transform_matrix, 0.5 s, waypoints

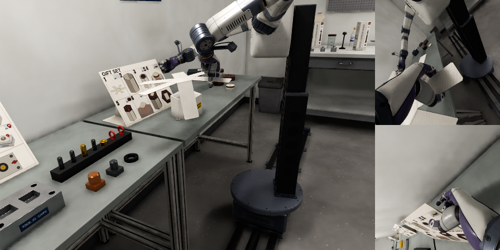R 683 -18 1047, 39 92 0, 79 -34 -51, 27, tips 15 18 125, 15 76 125, 6 44 74, -10 40 66, -21 39 59. L 273 472 1068, 7 -11 -99, 13 99 -10, 33, tips 16 -25 123, 24 -75 124, 6 -70 124, -10 -43 56, -22 -42 51. Base. Camera 114 1513 1327, 23 -89 -39, -97 -23 -5
right matrix: 0.470 0.791 0.392 0.683 -0.199 -0.338 0.920 -0.018 0.860 -0.510 -0.001 1.047; gripper: 0.027; thumb: 0.015 0.018 0.125; index: 0.015 0.076 0.125; middle: 0.006 0.044 0.074; ring: -0.010 0.040 0.066; little: -0.021 0.039 0.059
left matrix: -0.990 0.126 0.071 0.273 0.117 0.987 -0.113 0.472 -0.085 -0.104 -0.991 1.068; gripper: 0.033; thumb: 0.016 -0.025 0.123; index: 0.024 -0.075 0.124; middle: 0.006 -0.070 0.124; ring: -0.010 -0.043 0.056; little: -0.022 -0.042 0.051
base: 0.000 0.000 0.000

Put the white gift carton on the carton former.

right matrix: 0.486 0.873 0.039 0.569 0.109 -0.104 0.989 -0.167 0.867 -0.477 -0.146 1.060; index: 0.016 0.076 0.125; middle: 0.006 0.044 0.073
left matrix: -0.964 0.255 0.077 0.289 0.247 0.964 -0.096 0.443 -0.098 -0.074 -0.992 1.074; gripper: 0.018; thumb: 0.018 -0.045 0.118; index: 0.023 -0.062 0.122; middle: 0.006 -0.063 0.122; ring: -0.010 -0.043 0.055; little: -0.021 -0.042 0.052
